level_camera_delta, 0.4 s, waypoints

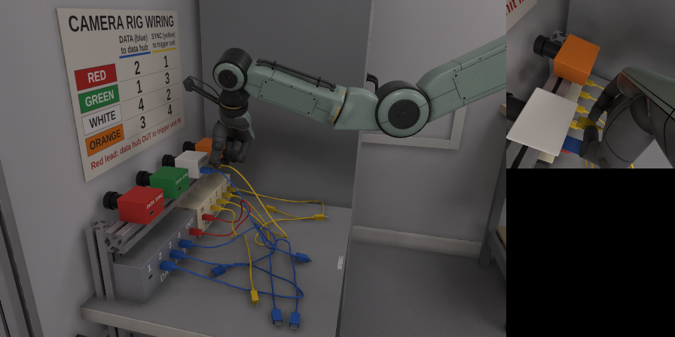R -86 349 907, -31 93 -18, 36 29 89, 0, tips 21 42 128, 24 68 131, 8 54 76, -13 51 68. Camera 512, 0 36 93, 100 0 0

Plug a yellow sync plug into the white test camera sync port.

R493501502502500506501t505525486i506476483m500499500r500500499
